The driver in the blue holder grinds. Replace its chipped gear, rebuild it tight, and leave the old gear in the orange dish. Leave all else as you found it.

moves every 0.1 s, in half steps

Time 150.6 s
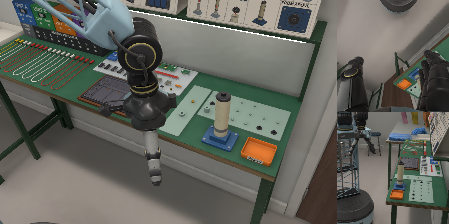C542 R480637372500600500487500599153t500408676i530590678m500590678r470590678e396489360

hold
B504500501
B515500503
B531500505
B546500508
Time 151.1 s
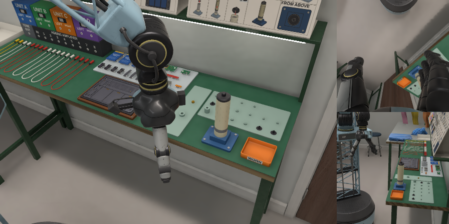C542 R487637375501600500486500599153t500408676i530590678m500590678r470590678e402489361

B556500510
B561501511
B562501511
B559501510
B551500507
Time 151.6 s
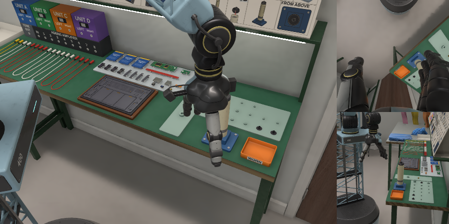C542 R516638385500600500483500598153t500408676i530590678m500590678r470590678e431489368

B538500506
B522500504
hold
hold
hold
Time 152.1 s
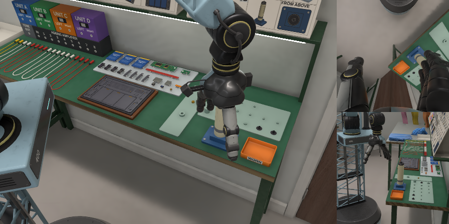C542 R524637388500600500482500598153t500408676i530590678m500590678r470590678e441489371

hold
hold
hold
hold
Ri500506497r500506497
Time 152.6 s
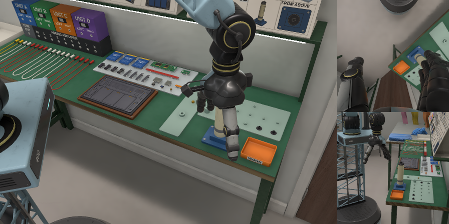C542 R524638388500600500482500598153t500408676i530590678m500590678r470590678e441489371

Ri500517492r500517492
Ri500522488r500522488
Ri500522487r500522487
Ri500517488r500517488
Ri500513490r500513490
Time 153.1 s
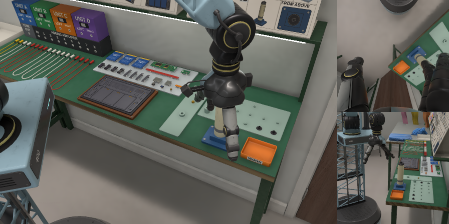C542 R524637388500600500482500598153t500407676i530620661m500590678r470620661e441489371

hold
hold
R500496504500516500500t500502500m500499500
R503490510500536500500t500505500m500495500
R506486519500562500500t500508500m500492500
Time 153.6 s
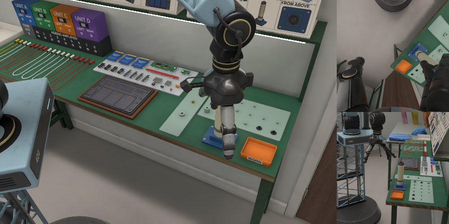C542 R524636389500600500498500600152t500411676i530624658m500586679r470624658e440489372

R507486528500582500500t500510500m500490500
R506488534500592500500t500510499m500490499
R506490536500592500500t500509499m500490499
R508492535500592500500t500507500m500490500
R510494536501592498500t500506500m500490500
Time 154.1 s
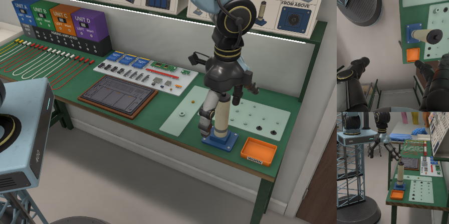C542 R526634398500600500570500571123t500424676i530624658m500570678r470624658e440489382

R510496536501592498500t500507500m500489500
R506496534501590498500t500507500m500489500
R506496534501590498500t500508500m500489500
R508498535501590498500t500508500m500489500
R508498535501588498500t500508500m500495500
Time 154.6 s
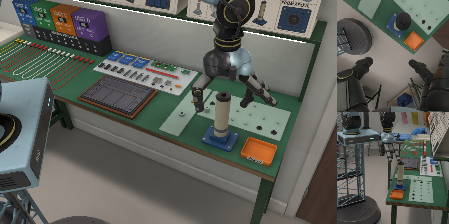C542 R528633406502600500600498500096t500435676i530624658m500553678r470624658e439490392

R506498534500588500500t500509499m500495500
R506500534500588500500t500509499
R506500534500588500500t500509500
R507502537499588497500t500501501i500501499m500494500r500501499
R507502537499590497500t500498500m500499500
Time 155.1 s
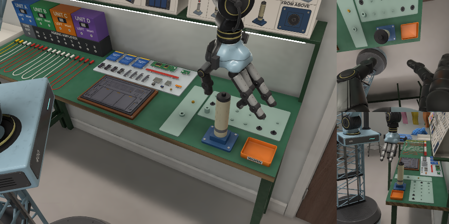C542 R530633415502600498571498430082t500443676i530623658m500548678r470623658e439492403

R506502536498590499500t500500499
R508504535498592499500t500504500
R507506537498592499500t500505500
R507506539498594499500t500506500i500501499m500492499r500501499
R506508536500594500500t500501500i500502498m500501500r500502498
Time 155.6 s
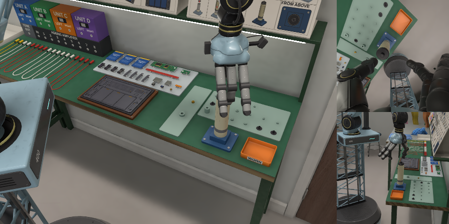C542 R532634425499600496497496400075t500447676i530622659m500546678r470622659e438497417

R506514534500596500500t500501500m500502500
R507520533500596500500i500503497r500503497
R505528526498600499500t500501500e503538565
R503536514498602499500e506540564
R502542505500604500500e508542559
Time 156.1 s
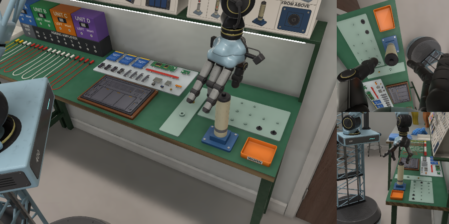C542 R533641431497600497422496438078t500448676i530622659m500549678r470622659e439505433

R502542501500600500500e510540548
R501542498500582500500
R498540499500558500500
R499536497500530500500
R500530500
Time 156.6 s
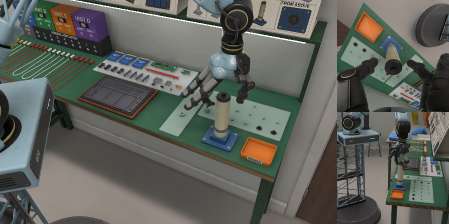C542 R533651431495600500401495487078t500448676i530622659m500549678r470622659e442514442

R500518500
R500508500
R498502499
hold
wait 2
R497500503t500502500i500503497m500498500r500503497
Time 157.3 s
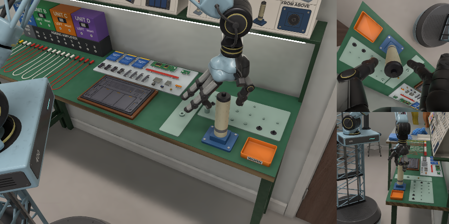C542 R533652431496600500401496487078t500448676i530622659m500549678r470622659e443515442

R495500507t500506500m500494500
R495500507t500509500m500491500
Rt500511500i500503497m500489500r500503497
Rt500512500m500489500
Rt500512500m500488500
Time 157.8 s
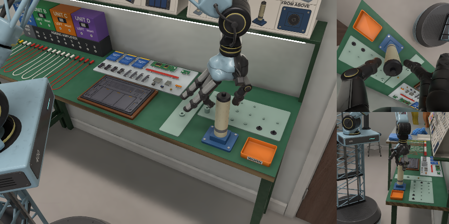C542 R532652432496600500401496487056t500459676i530621660m500538678r470621660e443514443

Rt500512500m500489500
Rt500506499i500503498m500491498r500503498
Rt500515496i500499500m500478493r500499500
R498498499500496500500t500524491i500495504m500465485r500495504
R500498500500476500500t500525491i500492506m500464485r500492506
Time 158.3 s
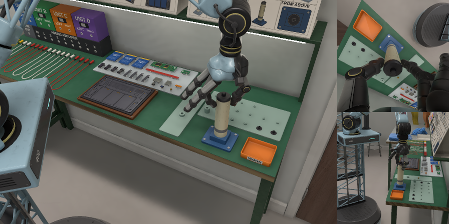C542 R532653432496600500401496486039t500467676i530620661m500529677r470620661e443514442

R500498500500450500500t500526491i500492506m500464485r500492506
R500498500500422500500t500525492i500492506m500465486r500492506
R500498500500400500500t500524492i500492505m500466486r500492505
R498498499500390500500i500492505r500492505
R498498499502390501500t500523493i500492505m500467487r500492505
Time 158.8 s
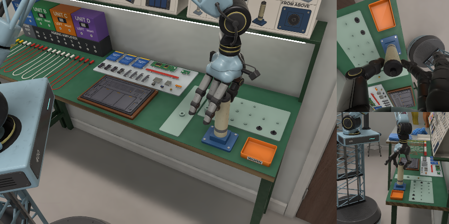C542 R532653432497600497432495427038t500468675i530607670m500529677r470607670e444510435

R498498499502390501500i500492505r500492505
R500498500500390500500i500493504r500493504
R500498500500392500500
R498498499500394500500
R498498499502394501500
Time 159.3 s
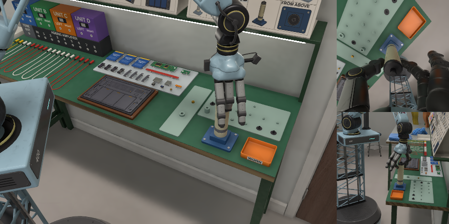C542 R532653432500600495520495402038t500468676i530599675m500529677r470599675e447505424

R499498497502394501500t500522493i500499500m500468488r500499500
R499498497500396500500
R501498498500396500500t500521493i500498500m500469488r500498500
R500498500502396501500i500497501r500497501
R501498498502396501500
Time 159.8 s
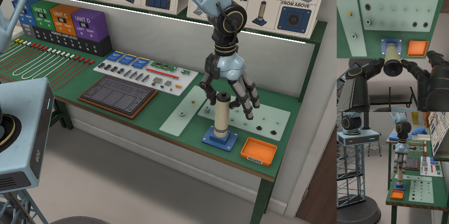C542 R532652432504600498590496457038t500468676i530596676m500529677r470596676e451502411

R500498500502396501500
R500498500500396500500
R500498500500396500500
R500498500500396500500
R501498498502396501500
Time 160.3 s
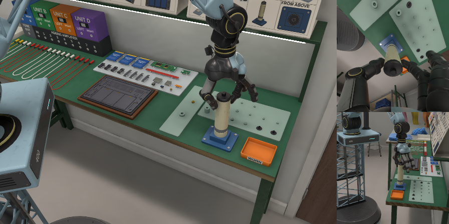C542 R532652432504600501589496545038t500468676i530595676m500529677r470595676e455501398

R501498498501396503500
R500498500499396502500
R500500500500396500500
R500498500500394500500
R500500500502394501500
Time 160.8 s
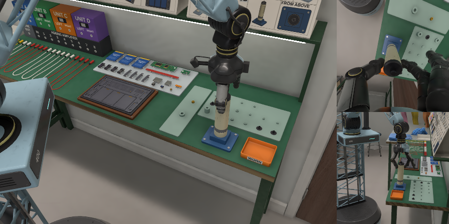C542 R532652432501600504519496598038t500468676i530595676m500529677r470595676e460503385

R500500500500396500500
R500498500500396500500
R500500500499396502500
R500500500499396502500
R498500499500396500500
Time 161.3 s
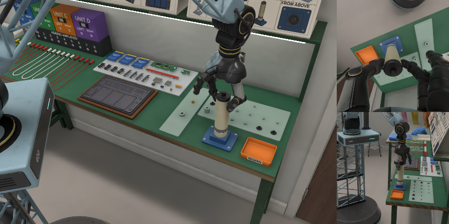C542 R532652432497600503433496575038t500468676i530595676m500529677r470595676e467508373

R498500499500396500500
R498500499500396500500
R498500499500396500500
R498500499500396500500
R498500499500400500500
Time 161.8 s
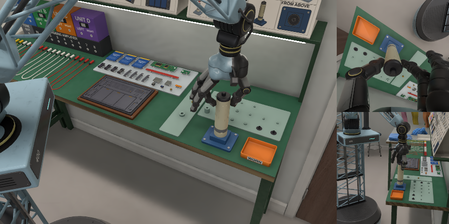C542 R532652432496600500400496493038t500468676i530595676m500529677r470595676e472514363

R498500499500428500500
R498500499500460500500
R498500499500484500500m500470489
hold
hold
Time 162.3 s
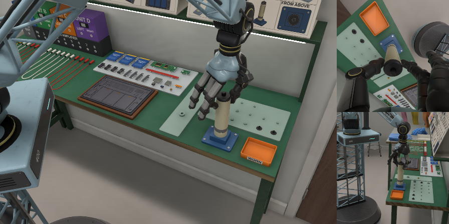C542 R532652432497600498410496458038t500468676i530595676m500529677r470595676e474517359

Rt500516495m500477492
R498500499500502500500t500505499m500492498
Rt500499500m500500501
Rm500501500
hold
R500502500500504500500t500500499m500501500
R498500499500526500500t500498500m500503500
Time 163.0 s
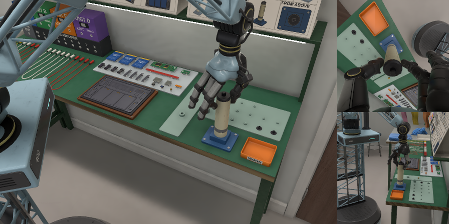C542 R532652432496600499408496460043t500465676i530595676m500531678r470595676e474517359

R498500499500550500500t500494500i500510495m500507500r500510495
R498500499500578500500t500494500i500519489r500517491
R500500500500594500500t500495500i500520488r500517490
R502498501500604500500t500499500i500518488r500516489
R500498500500606500500i500511492r500514490
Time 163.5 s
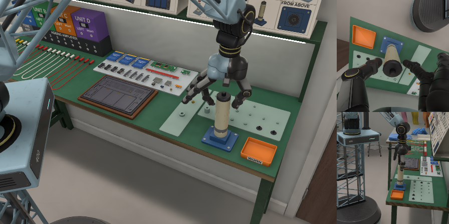C542 R532652432496600501406496533055t500459676i530618662m500538678r470616664e470512366

R500498500500606500500i500508494r500511492
R500500500500604500500r500506495
R500500500500604500500i500503497
R500500500500604500500i500501499
R499498502500604500500
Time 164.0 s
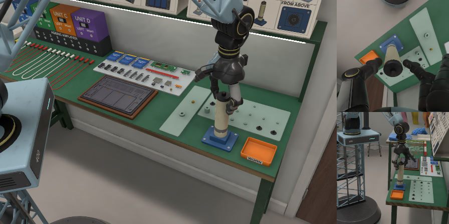C542 R532652432499600504469496595055t500460676i530624657m500538678r470624657e464506377

R497500501500604500500
R500500500500606500500
R500500500500606500500
R503498499500604500500
R500498500498604499500
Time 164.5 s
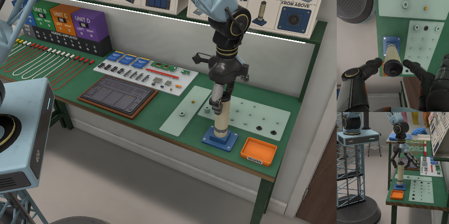C542 R532652432502600504557496582055t500460676i530625657m500538678r470624657e459502389

R500500500498604499500
R499500502500604500500
R500500500500604500500
R498500499500604500500
R498500499498604499500
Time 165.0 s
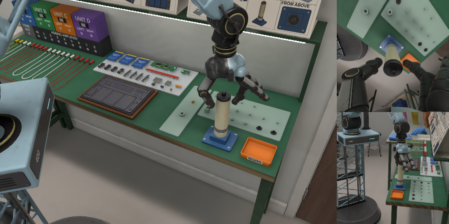C542 R532652432504600501600496504055t500460676i530625657m500538678r470624657e453501403

R500500500498604499500
R500500500500604500500
R500500500500606500500
R500500500498606499500
R500500500498604499500
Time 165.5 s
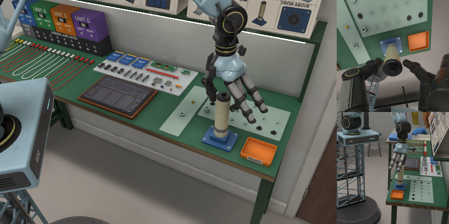C542 R532652432502600497563496422055t500460676i530625657m500538678r470624657e449503416

R500502500500604500500
R501500498500604500500
R500500500500604500500
R499500502498604499500
R500500500500608500500
